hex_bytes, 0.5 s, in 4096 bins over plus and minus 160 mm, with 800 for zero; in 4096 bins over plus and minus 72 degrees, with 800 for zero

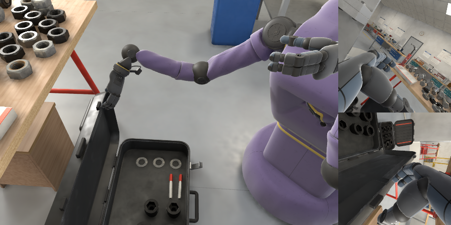R -251 712 736, -70 71 5, 7 14 -99, 70, tips 17 -3 105, 26 83 107, 7 83 107. L 214 276 413, -88 15 45, 47 10 88, 83, tips 17 11 104, 26 -92 107, 7 -92 107. Camera 1296, 0 74 68, 100 0 0

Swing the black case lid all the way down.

866801AB17FF7F680061880285C8048007CF8028007E8802800800800800800800000800800800800800800800800800
